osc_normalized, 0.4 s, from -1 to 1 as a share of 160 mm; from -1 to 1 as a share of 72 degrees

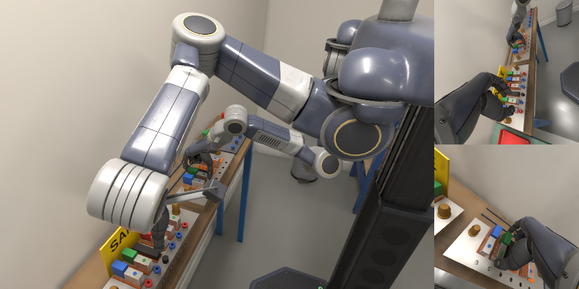R 454 46 57, 1 -2 -100, 100 0 1, 44, tips 16 5 125, 14 84 125, 6 45 62, -10 43 56, -22 42 51. L 368 396 179, 0 0 -100, -57 82 0, 27, tips 15 -26 124, 24 -67 125, 6 -67 125, -10 -40 66, -21 -39 59. Base. Camera 156 661 581, 30 -80 -52, -93 -36 2

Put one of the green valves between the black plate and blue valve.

[-0.002, 0.000, -0.036, 0.000, 0.001, -0.006, 0.40, 0.000, 0.000, 0.000, 0.000, 0.000, 0.000, 0.000, 0.000, 0.000, 0.000, 0.000, 0.000, 0.000, 0.000, 0.000, 0.000, 0.000, 0.000, 0.000, 0.000, 0.000, 0.44, 0.000, 0.000, 0.000, 0.000, 0.000, 0.000, 0.000, 0.000, 0.000, 0.000, 0.000, 0.000, 0.000, 0.000, 0.000, 0.000, 0.000, 0.000]
